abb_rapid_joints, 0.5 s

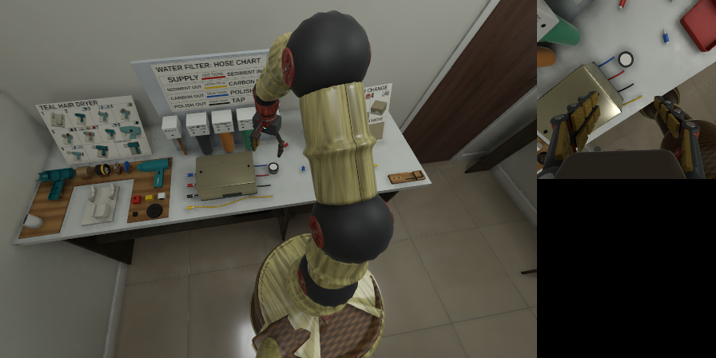R joints 16 10 30 98 0 42 40, 534 -149 247, -1 0 -100, -83 -56 1, 93. Torso joints 411. Head -32 59. Camera 36 154 987, 44 -27 -86, -52 -85 0
MoveAbsJ [16.4,10.1,29.9,98.3,-0.4,41.8,39.7], vmax, fine, tool0;
g_MoveTo 93.0;
Set_torso [411.3];
Set_head [-31.6,58.9];

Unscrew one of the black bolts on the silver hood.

MoveAbsJ [12.0,15.2,31.5,95.1,0.3,38.0,103.3], vmax, fine, tool0;
g_MoveTo 40.2;
